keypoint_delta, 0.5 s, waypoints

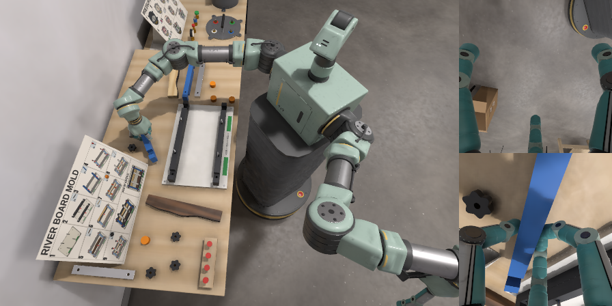R -398 947 538, 0 100 0, 98 0 22, 17, tips 0 -28 145, 13 6 141, 3 7 143. L 458 689 -17, 0 100 0, -54 0 84, 142, tips 0 82 147, 71 -41 147, -71 -41 147. Base. Camera 1002, -1 90 43, 100 1 0

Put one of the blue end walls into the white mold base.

R501489500496500500505500502t500531483i475487482m525473469 L500500500 B500500501
